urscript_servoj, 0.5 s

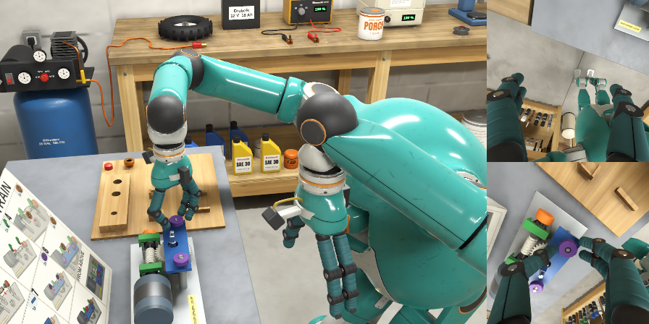R joints 125 60 -76 102 107 -94 -135, 488 -111 94, 0 0 -100, -91 -41 0, 34, tips 0 -26 145, 12 25 146, -12 25 146. L joints 136 89 -69 112 -57 111 -30, 394 266 227, 0 0 -100, 0 -100 0, 126, tips 0 75 145, 12 -74 147, -12 -74 147. Torso joints 383. Base. Camera 716 741 742, -35 -79 -51, -91 41 -1
servoj([2.1849, 1.0556, -1.3325, 1.7786, 1.8733, -1.6359, -2.3480]) # right
rq_move(186) # right
set_thumb([0.000, -0.026, 0.145]) # right
set_index([0.012, 0.025, 0.146]) # right
set_middle([-0.012, 0.025, 0.146]) # right
servoj([2.3816, 1.5618, -1.2125, 1.9464, -0.9863, 1.9388, -0.5245]) # left
rq_move(0) # left
set_thumb([0.000, 0.075, 0.145]) # left
set_index([0.012, -0.074, 0.147]) # left
set_middle([-0.012, -0.074, 0.147]) # left
set_torso([0.383])
set_base([0.000, 0.000, 0.0000])

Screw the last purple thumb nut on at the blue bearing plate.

servoj([2.1506, 1.0503, -1.2816, 1.7799, 1.8516, -1.6621, -2.7078]) # right
rq_move(214) # right
set_thumb([0.000, -0.019, 0.145]) # right
set_index([0.012, 0.017, 0.146]) # right
set_middle([-0.012, 0.018, 0.146]) # right
servoj([2.3827, 1.5617, -1.2119, 1.9459, -0.9857, 1.9395, -0.5241]) # left
